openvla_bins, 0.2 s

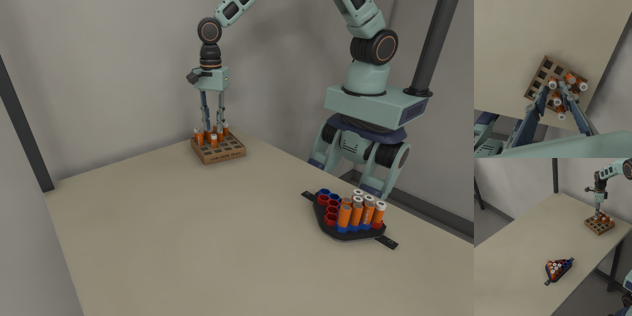R -77 -109 898, 0 87 50, -94 -17 30, 32. Base. Camera 462, 0 -87 -50

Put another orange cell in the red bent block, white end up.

128 133 131 128 128 128 59 128 128 128
